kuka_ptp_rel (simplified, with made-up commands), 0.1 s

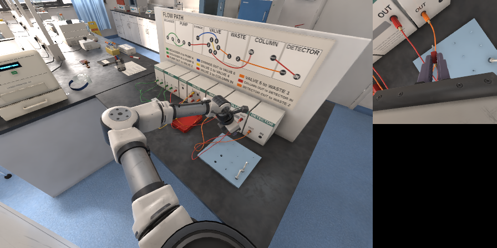R joints -59 96 100 104 -95 -49 4, 808 -12 114, 34 -37 -86, -74 -68 0, 11. Torso joints 685. Base. Head 20 44. Camera 247 29 661, 67 25 -69, 35 -94 0

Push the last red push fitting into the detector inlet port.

PTP_REL {A1 3.34, A2 0.96, A3 0.80, A4 0.44, A5 4.09, A6 -0.03, A7 -9.80}
GRIP(0.0)
